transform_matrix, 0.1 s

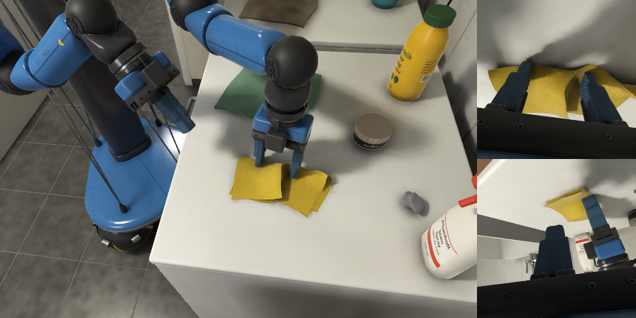R 524 34 114, 68 21 -71, -29 96 0, 0. L 644 153 16, 8 -13 -99, 87 50 0, 62. Camera 902 -106 554, -48 31 -82, 60 80 -5
right matrix: -0.676 -0.291 0.677 0.524 -0.205 0.957 0.207 0.034 -0.708 0.002 -0.706 0.114; gripper: 0.000
left matrix: -0.491 0.868 0.078 0.644 0.858 0.497 -0.131 0.153 -0.153 0.002 -0.988 0.016; gripper: 0.062

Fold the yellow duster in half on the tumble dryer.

right matrix: -0.677 -0.291 0.676 0.525 -0.205 0.957 0.207 0.034 -0.707 0.002 -0.707 0.114
left matrix: -0.491 0.868 0.077 0.643 0.858 0.497 -0.132 0.153 -0.153 0.001 -0.988 0.013; gripper: 0.064
